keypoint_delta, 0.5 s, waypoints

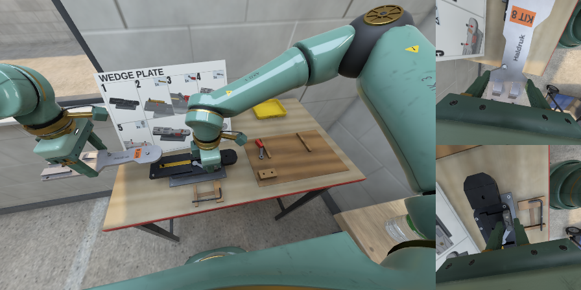R -26 407 237, 0 100 0, 19 0 -98, 23. L -332 338 213, 0 100 0, 19 0 -98, 74. Base. Head -10 52. Camera 481, 0 79 62, 100 0 0

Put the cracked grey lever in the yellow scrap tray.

R500498500504500477495500522 L500499500498500510502500490 B500500500 E500499
